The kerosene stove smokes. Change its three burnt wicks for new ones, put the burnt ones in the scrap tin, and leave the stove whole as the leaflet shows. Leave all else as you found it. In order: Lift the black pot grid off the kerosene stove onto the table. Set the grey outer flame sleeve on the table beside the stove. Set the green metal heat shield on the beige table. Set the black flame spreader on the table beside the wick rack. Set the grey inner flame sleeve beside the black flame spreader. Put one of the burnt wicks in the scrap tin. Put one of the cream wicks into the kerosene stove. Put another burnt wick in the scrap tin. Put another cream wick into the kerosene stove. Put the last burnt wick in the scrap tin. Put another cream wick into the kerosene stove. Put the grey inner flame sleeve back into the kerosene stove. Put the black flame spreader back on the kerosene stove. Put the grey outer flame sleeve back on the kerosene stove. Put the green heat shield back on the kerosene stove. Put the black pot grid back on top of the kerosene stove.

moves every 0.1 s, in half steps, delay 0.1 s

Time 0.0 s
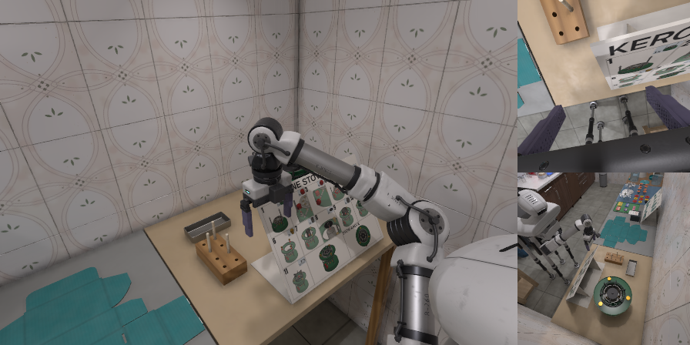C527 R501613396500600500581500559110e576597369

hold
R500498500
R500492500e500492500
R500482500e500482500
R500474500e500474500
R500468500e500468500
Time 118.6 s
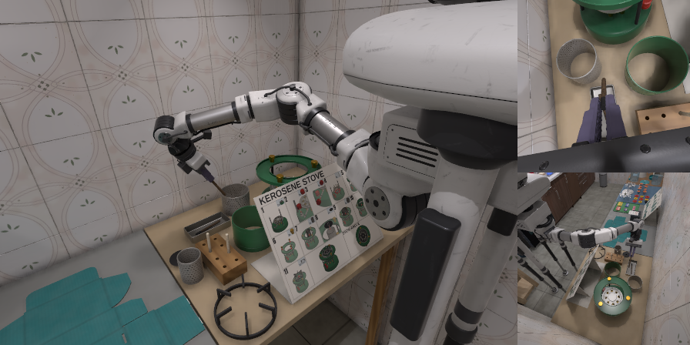C527 R453617463539585535563503423008e519550438

R470570489516506487500
R487562497512502489500
R497550500508498491500
R497540500505498494500
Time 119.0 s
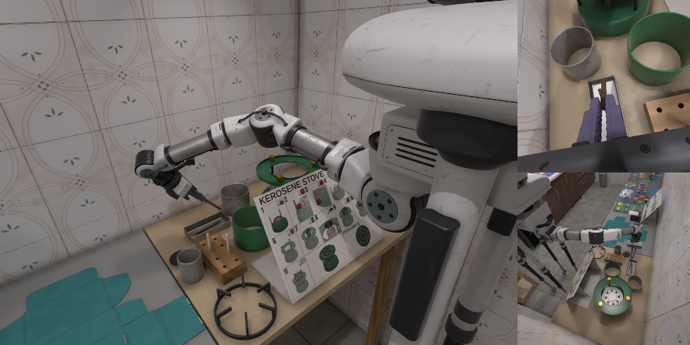C527 R446632460550575543560506420008e504561431

R499522502
hold
hold
hold
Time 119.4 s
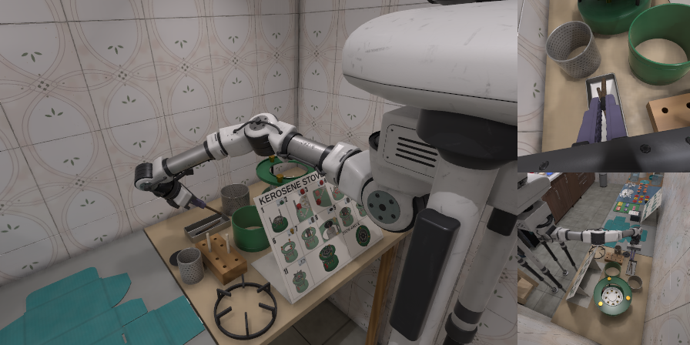C527 R446637460551573545561506421008e501565429

R500510500
R501522498
R501532498
R500538500
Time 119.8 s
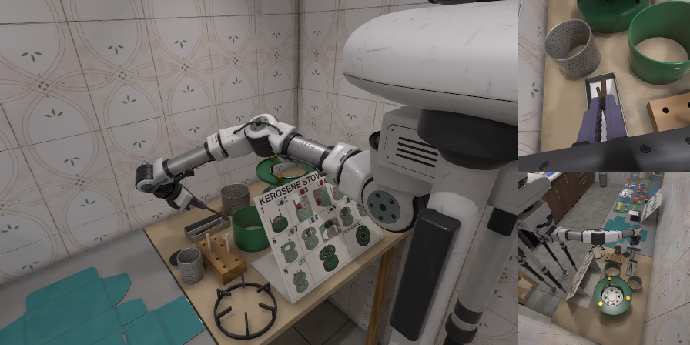C527 R446639460551573545561506421008e501566429

R498536499
R498526499
R500514500
hold
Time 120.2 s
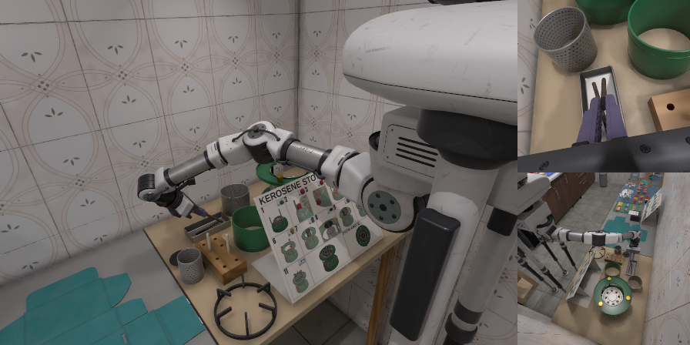C527 R446647460551573545561506421008e500571429

hold
hold
R500500500500500500517
hold
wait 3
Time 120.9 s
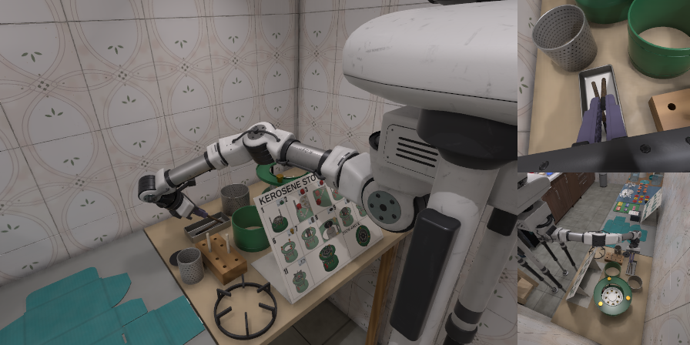C527 R446647460551573545561506421012e500571429

hold
hold
hold
hold
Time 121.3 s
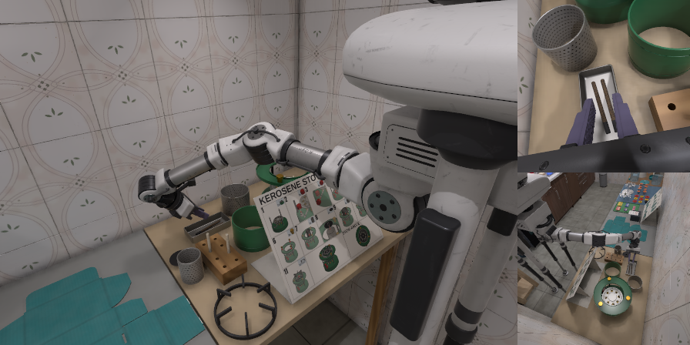C527 R446647460551573545561506421025e500571429

hold
R501490493495500506503
R503480484490498512500
R503468477485498519500
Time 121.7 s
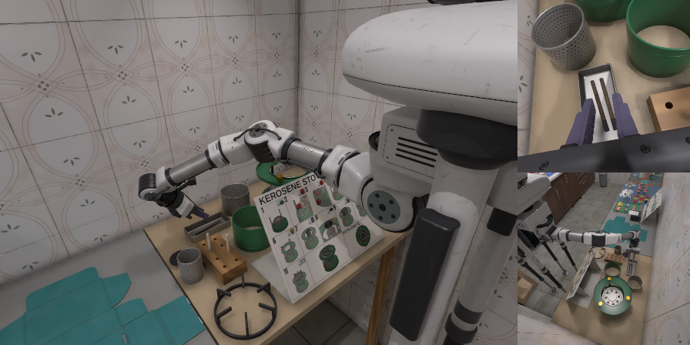C527 R446646459549576543561506421026e501570429

R503462471479498522494
R503460468478498523500
R506462464477496525500
R511464455477496525504
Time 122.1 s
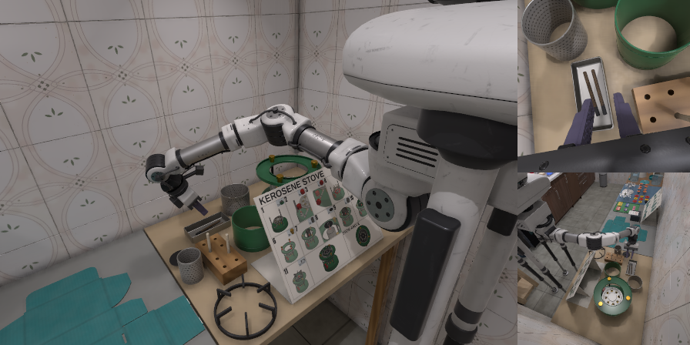C527 R446638452534588533562505422028e511562437

R513466449477496522500
R517470439475496521500
R520474431475496521500
R524478427477496522500
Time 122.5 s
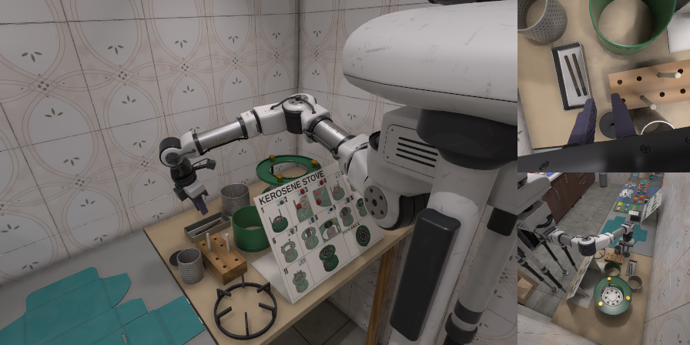C527 R450631440517597517564503423022e526557443

R523482428477496522500
R519496443479498519500
R514514457484498513500
R507530475489498507500
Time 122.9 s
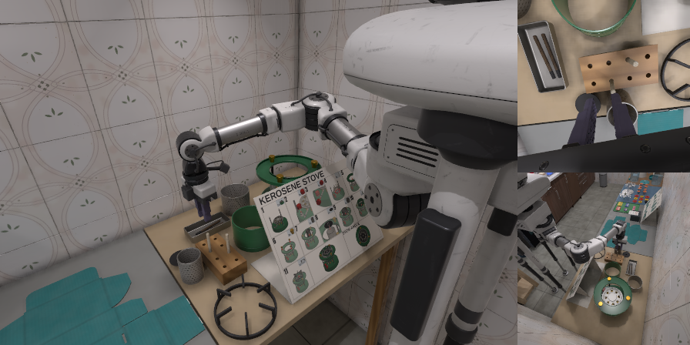C527 R454628427502600503566501425022e539557448

R505538488
R501534496
R498526499
R500514500
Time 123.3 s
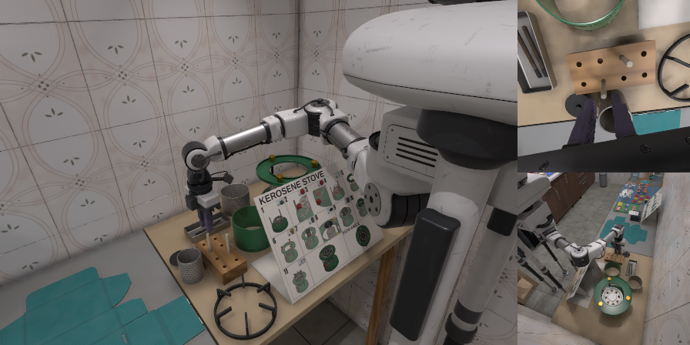C527 R455635424500600500566500425022e541562449

R500506500
hold
hold
R500506500500500500495
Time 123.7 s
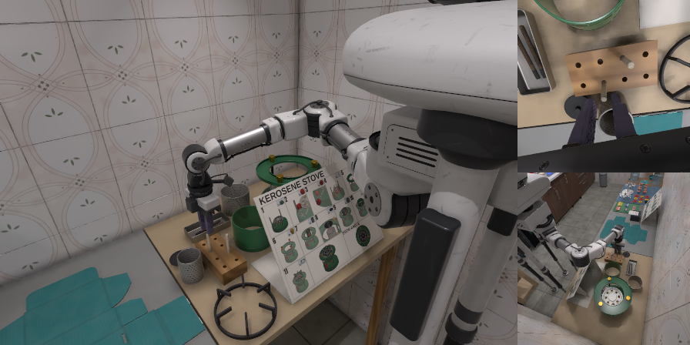C527 R455637424500600500566500425022e541563449

R498512499
R498520499
R498524499
R500524500
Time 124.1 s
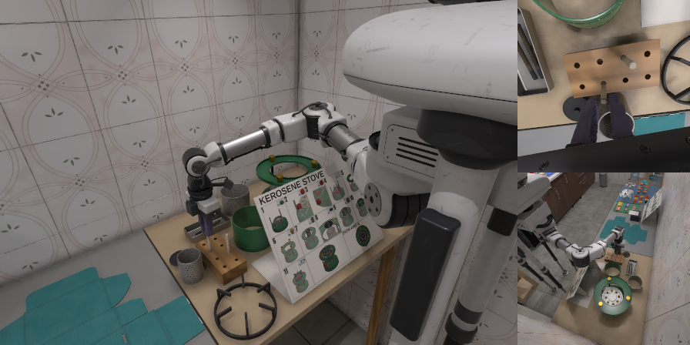C527 R454640424500600500566500425017e540564449

R500518500
hold
R500502500
hold
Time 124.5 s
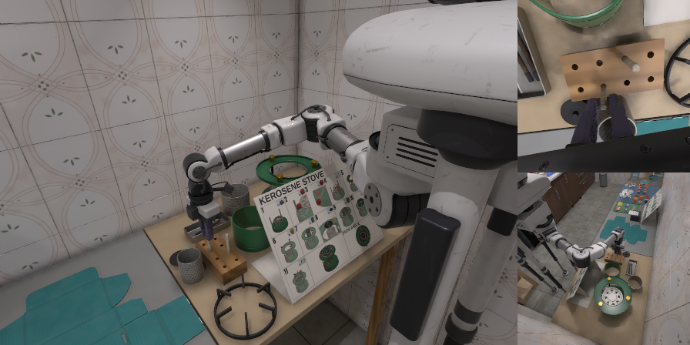C527 R454643424500600500566500425017e539566449

hold
R500500500500500500494
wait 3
R500500500500500500497
hold
R500500500500500500497
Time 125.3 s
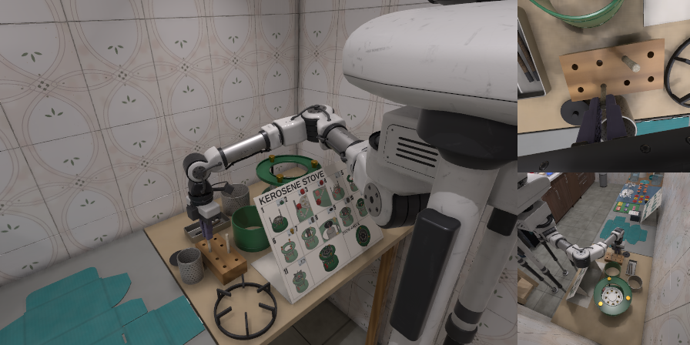C527 R454643424500600500566500425008e540566449

hold
hold
hold
R500488500
R500474503
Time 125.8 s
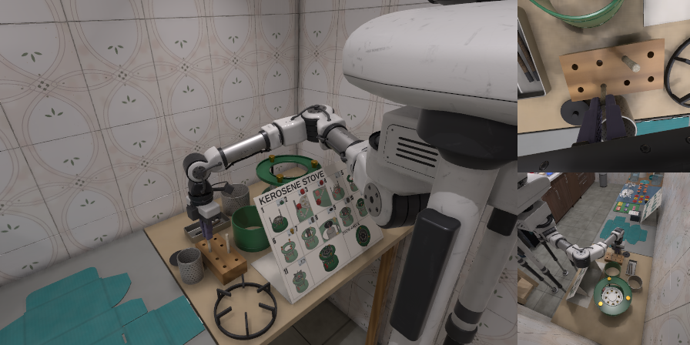C527 R454643424500600500566500425008e540566449

R500458503
R500448500
R502440501
R502430504500498500500
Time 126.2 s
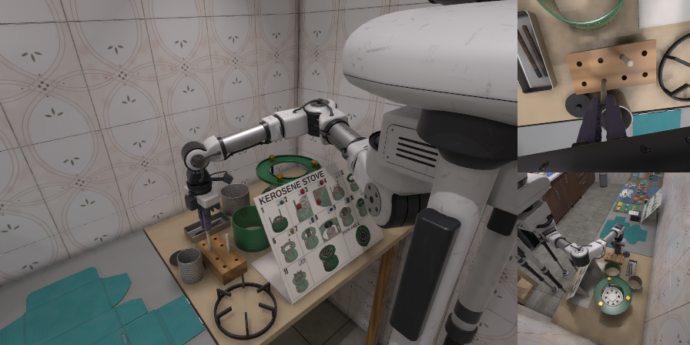C527 R454633424500600500566500425008e541562449

R506420508500494500500
R511412512500492500500
R514408517500492500500e522464495
R519406521501490498500e522466495
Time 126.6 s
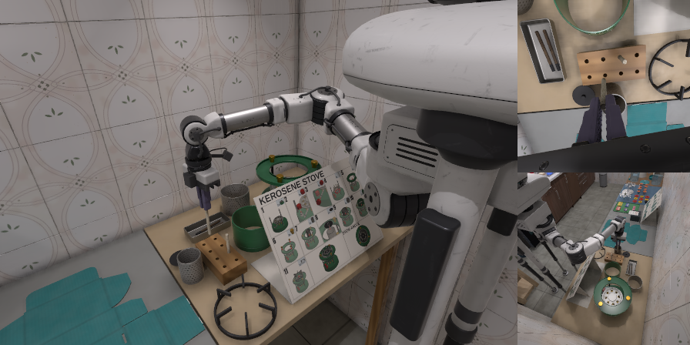C527 R456615426499600500569500428008e544553448

R526410529501490498500e529466496
R535418536500490500500e539468496
R550434546498484499500
R564448555498478499500
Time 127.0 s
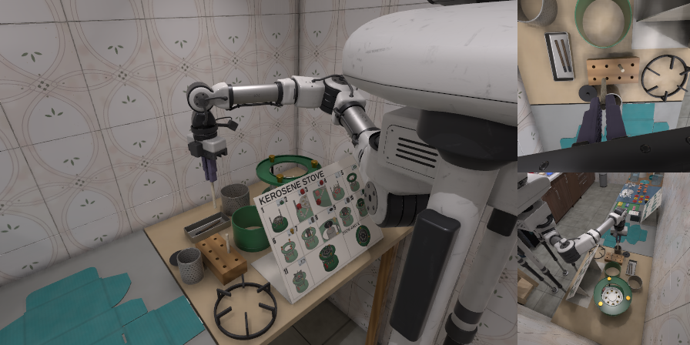C527 R463596433499600500575501434008e551546447

R573466562500478500500
R577482563500480500500
R576492565501480498500
R576494568501480498500
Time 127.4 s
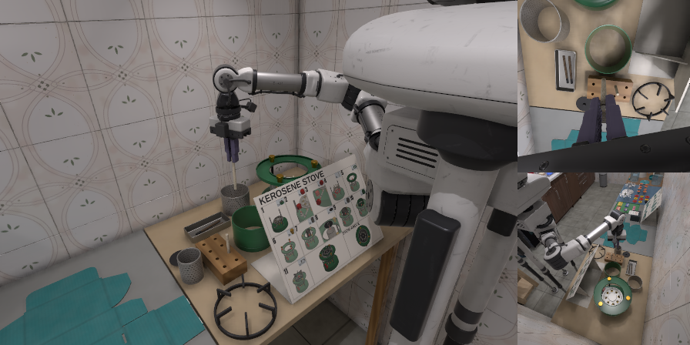C527 R479590446499600500585501447008e566546447

R579496568500480500500
R581496569500480500500
R581496569500480497500
R579496568500482497500e556496482
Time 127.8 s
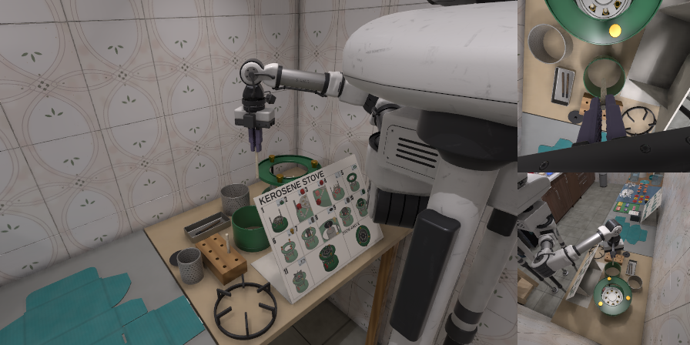C527 R496589461499600500592501461008e582549446

R578496569500482500500e556482476
R579494570500480500500e551490479
R581494569501480498500
R576500565501480498500
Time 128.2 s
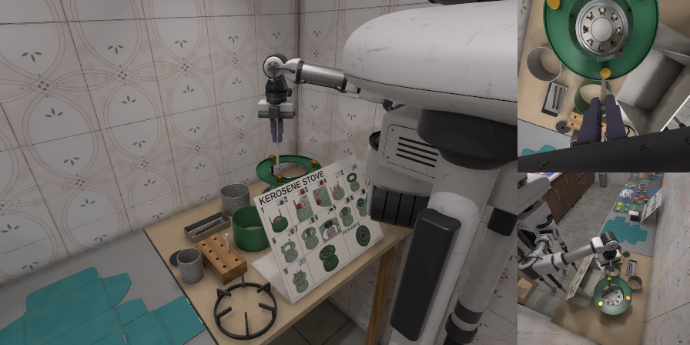C527 R513588476500600500597500475008e594548442

R562518554500484500500
R544538538500490500500
R522554521
R505566507501498498500
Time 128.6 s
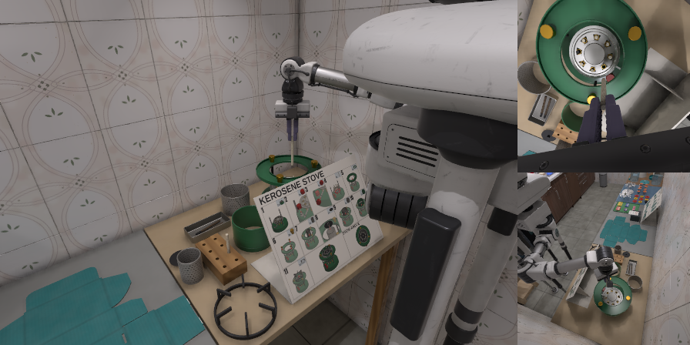C527 R526593486500600500599500484008e600552440

R502568501
R502566501
R500554500
R500538500
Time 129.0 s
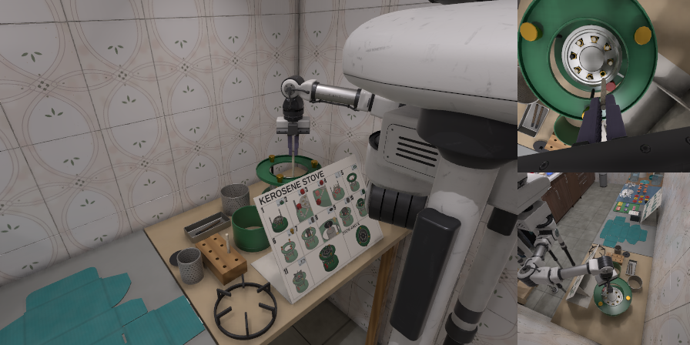C527 R526607487500600500599500485008e602559440

R500520500
hold
hold
hold
R498506499
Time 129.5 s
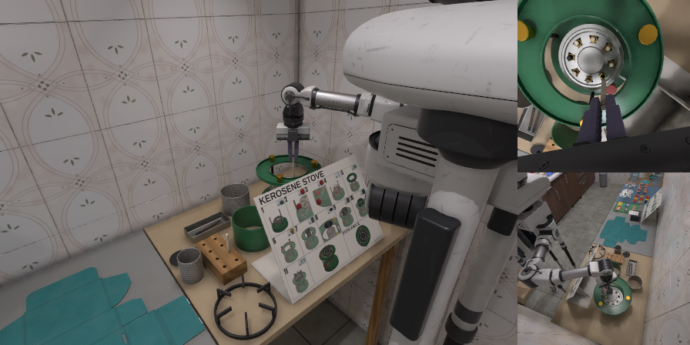C527 R526611487500600500599500485008e603562440

R498516499
R498524499
R498526499
R498522499
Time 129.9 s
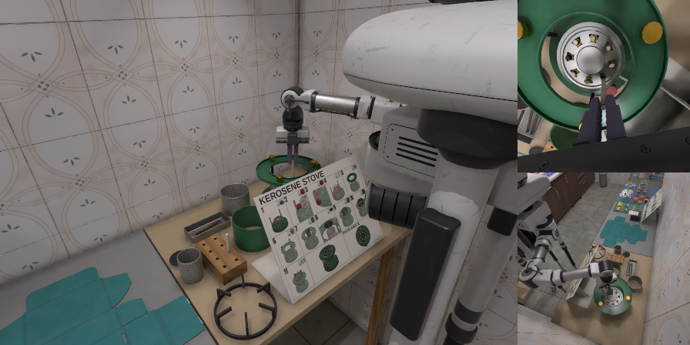C527 R526615487500600500599500485008e603563441

R498516499
R498510499
hold
hold
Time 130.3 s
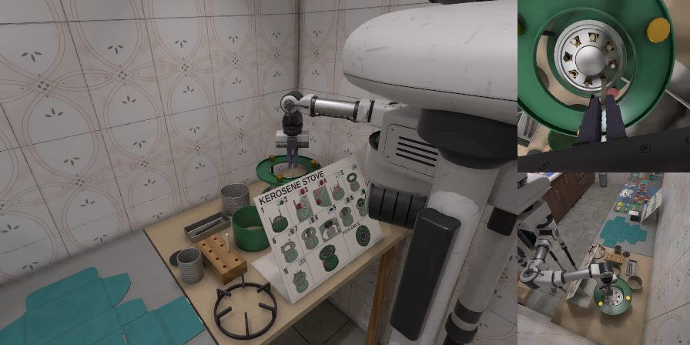C527 R525618486500600500599500485008e603565441

hold
R499500502
R499500504
hold
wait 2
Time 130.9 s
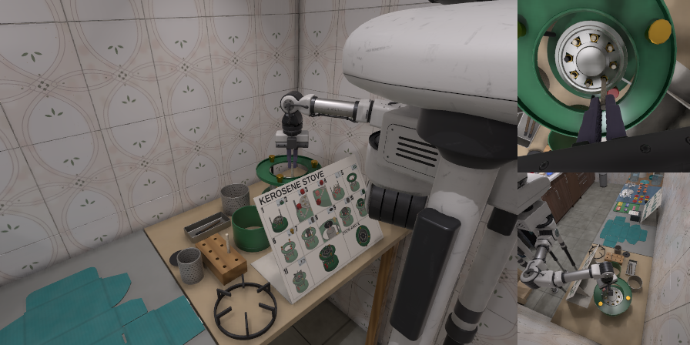C527 R525618487500600500599500485008e603565441

R500502500
R500504500
R500506500
R500506500
R500506500
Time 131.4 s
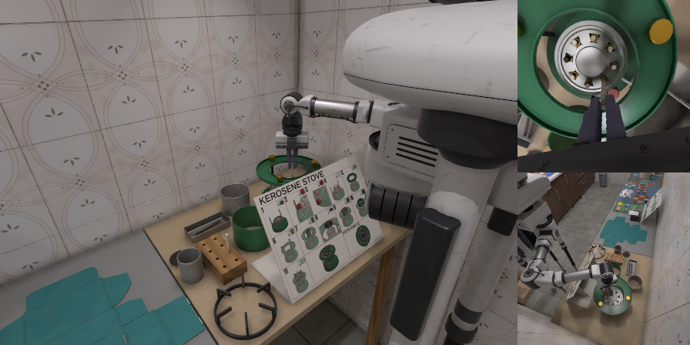C527 R525619487500600500599500485008e603565441

R500508500
R500506500
R500504500
hold
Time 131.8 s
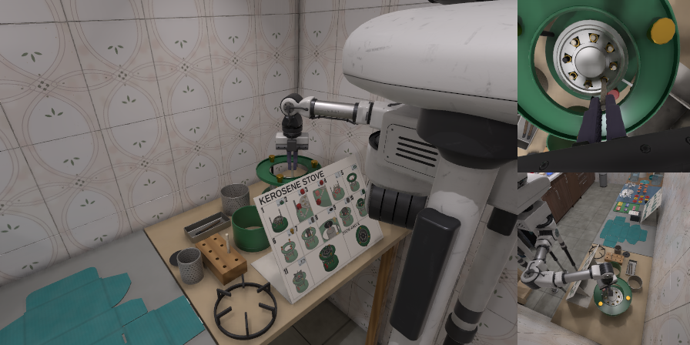C527 R525620487501600500599499485008e603566441

hold
hold
R500508500
R500520500
R498530499
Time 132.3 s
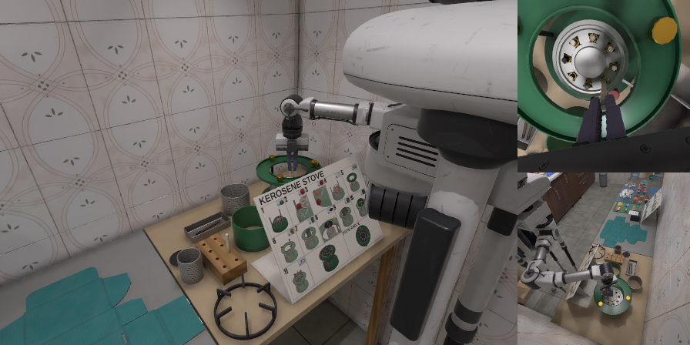C527 R525621487501600500599499485008e603566441

R498536499
R500540500
R500542500
R500542500
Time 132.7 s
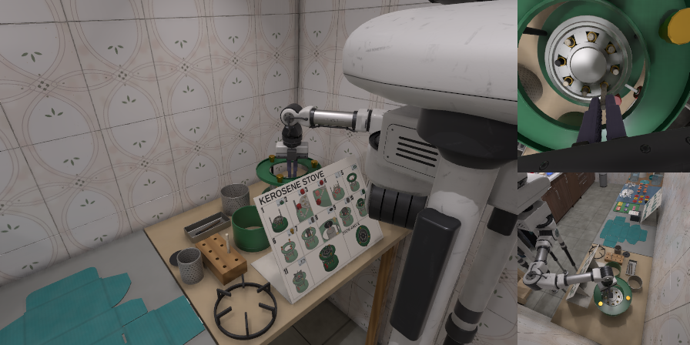C527 R525630487501600500599499485008e603570441

R500542500
R500538500
R500532500
R500522500
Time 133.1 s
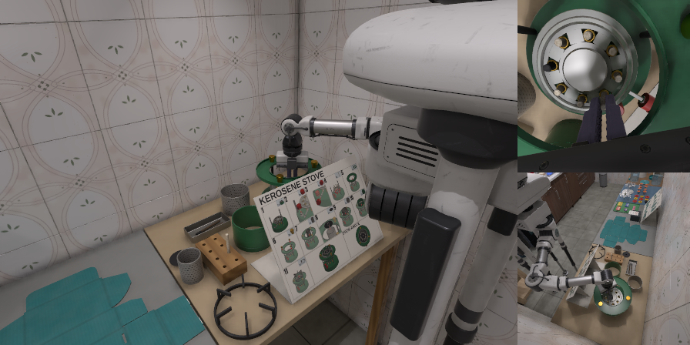C527 R525638487500600500599500485008e603574441

R498514499
R498510499
R497510500
R497510500
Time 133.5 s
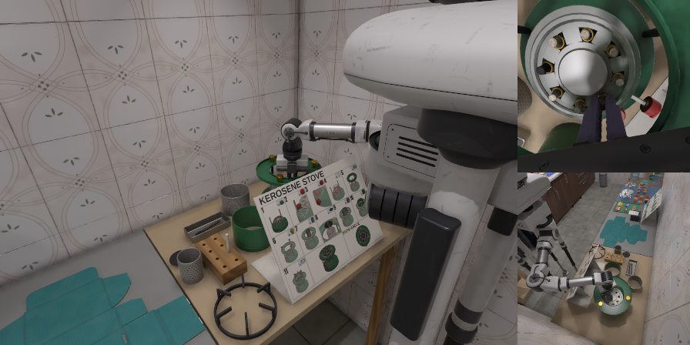C527 R525641487501600500599499485008e603576441

R497508500
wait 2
R497502500
R497500500
hold
R497500500500500503500
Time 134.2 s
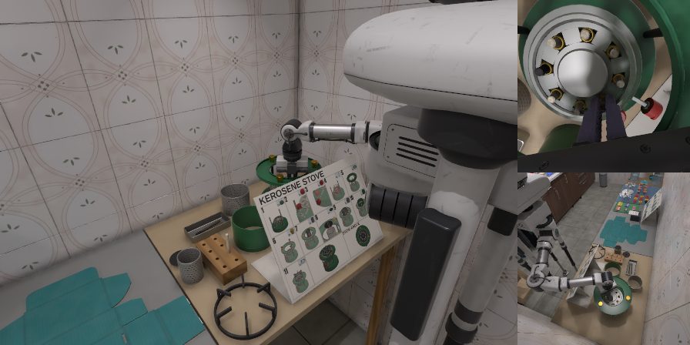C527 R525642487501600500599499485008e603576441

hold
hold
R497500500500500500512
hold
hold
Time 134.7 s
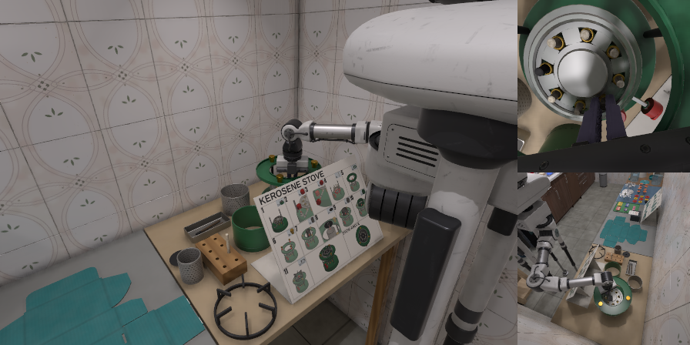C527 R525642487500600500599500485008e603577441

hold
hold
hold
hold
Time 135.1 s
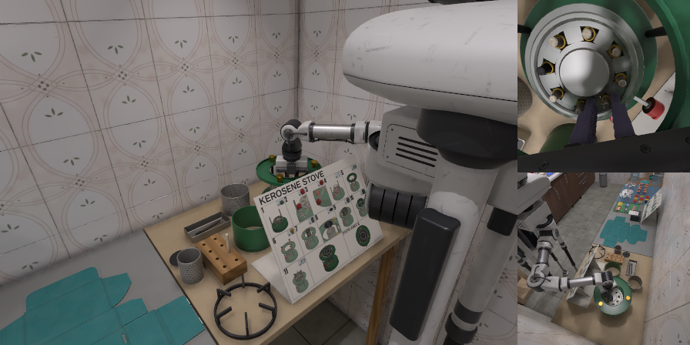C527 R525642487500600500599500485020e603577441

hold
hold
R500488500
R502472501
R499458502
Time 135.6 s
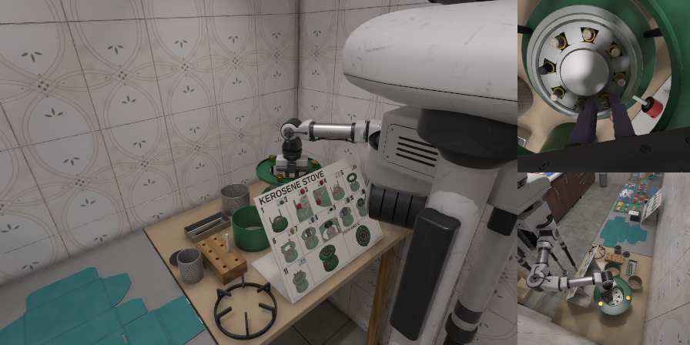C527 R525640487500600500599500485020e603576441

R497454503500502500504
R496466505500514500500
R498484506500530500500
R495492509500536500500
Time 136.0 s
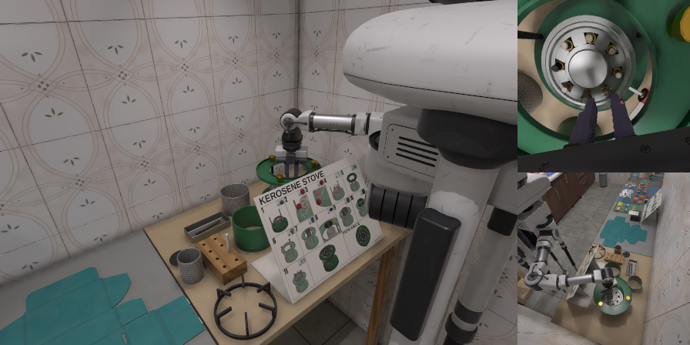C527 R524632488500600500597500477020e602572441

R497492510500538500504e491504505
R497494510500538500497
R497496510500538500500
R495494512500536500500
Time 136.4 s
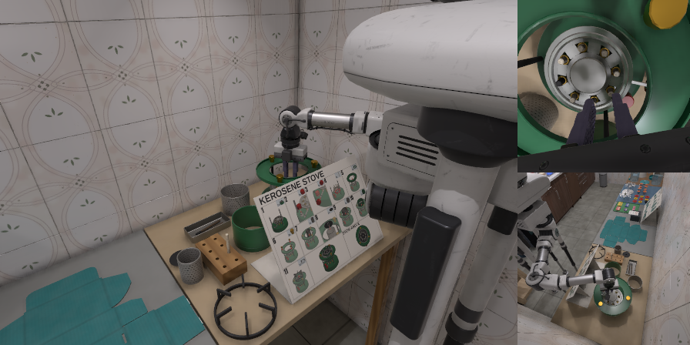C527 R524631490500600500587500451024e601572442

R495492512500536500507
R495494512500538500500
R494496511500538500500
R494496511500536500500
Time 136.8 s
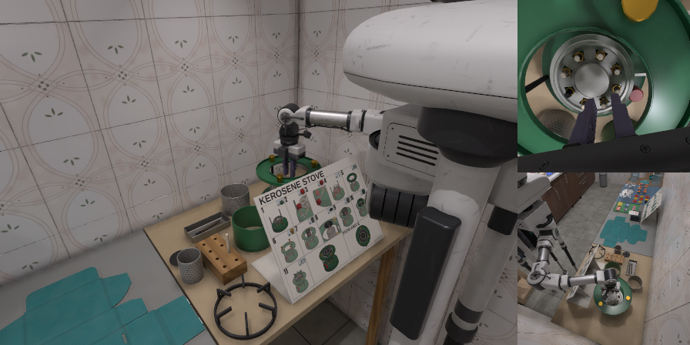C527 R523629492500600500570500428021e599571443

R493494512500536500500
R494496511502536501500
R494496511502536501500
R495496512500538500500
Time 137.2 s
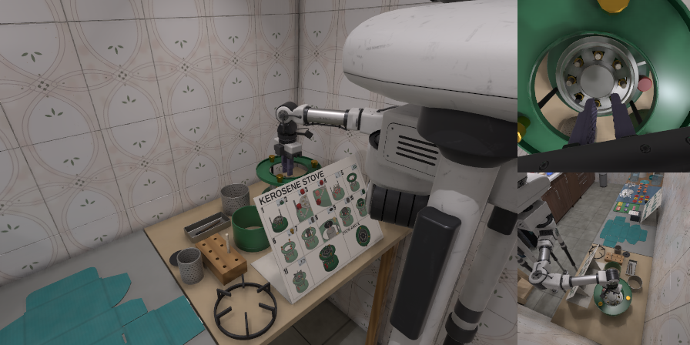C527 R521629495500600500548500412021e597570444

R494498511500538500500
R494500508500536500500
R494498508500536500500
R492498509500538500500
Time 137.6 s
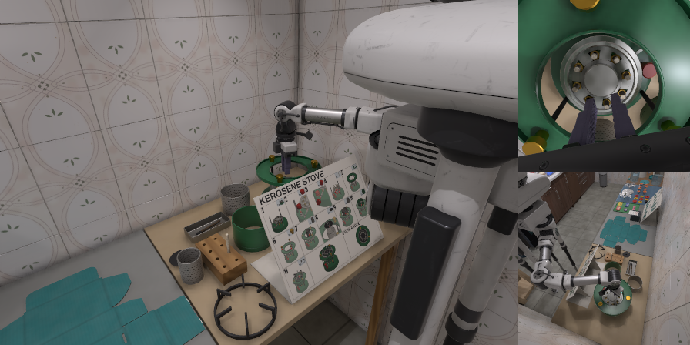C527 R520628497500600500521500402021e595570445

R492500509500538500500
R492500509500536500500
R492500509500536500500
R491500508500536500500
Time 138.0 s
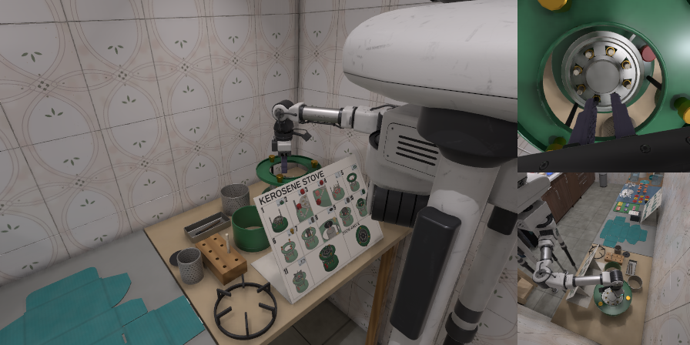C527 R518628499500600500493500400021e592569446

R491502508500536500500
R491502508500538500500
R491502508500538500500
R491500508500536500500
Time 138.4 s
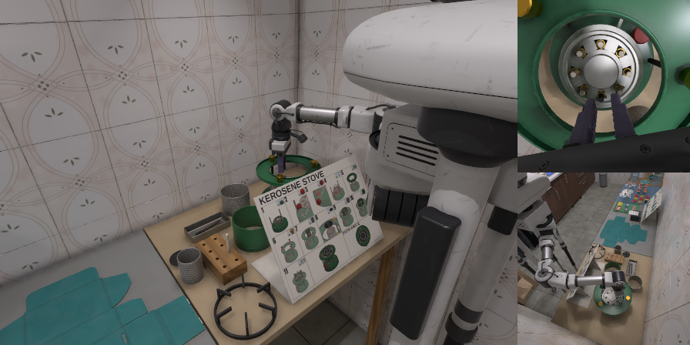C527 R516628501500600500465500406021e590569447

R489500507500536500500
R489502507501538498500
R491506508501536498500
R494512508500528500500
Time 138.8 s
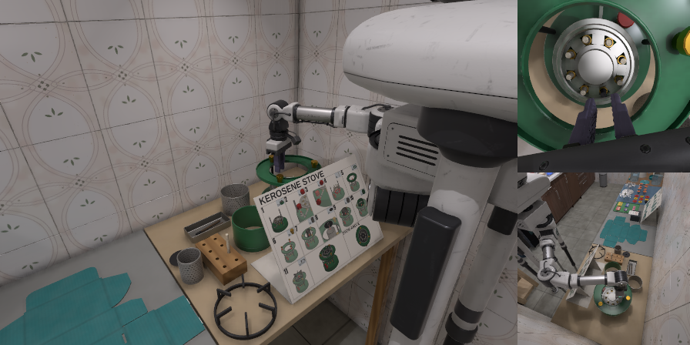C527 R514629502500600500441500419021e587569448

R495520506502520501500
R496524505502510501500
R497524503
R500514500
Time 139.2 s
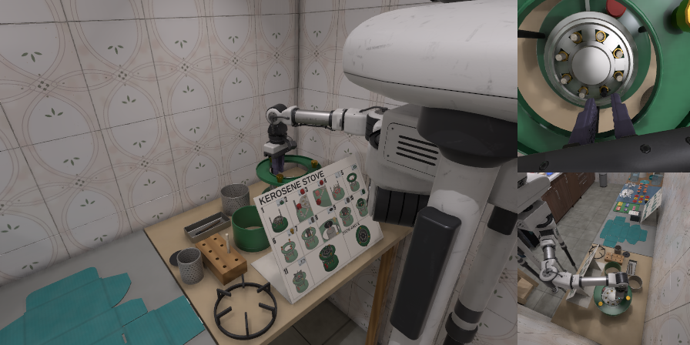C527 R513633503500600500431500428021e585571448

R500504500500500500500
hold
hold
R500508500
R500516500
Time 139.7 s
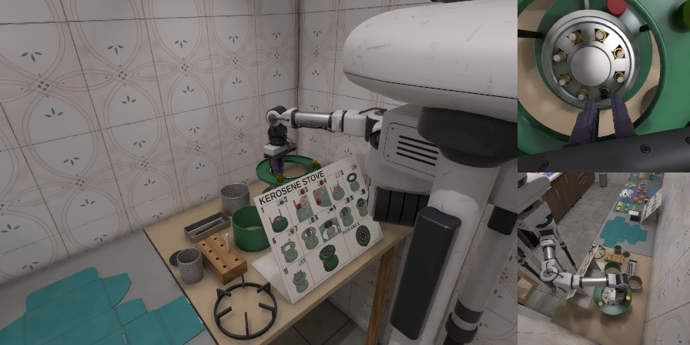C527 R513634504500600500431500428021e585571448

R500524500
R500528500
R500528500
R500522500
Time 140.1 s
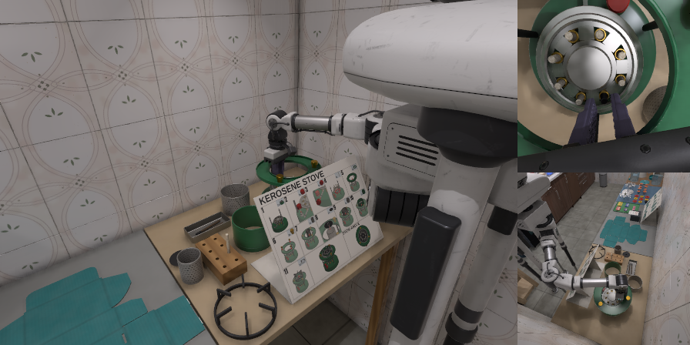C527 R513639504500600500431500428021e585574448

R500512500
hold
hold
R500500500500500500494
hold
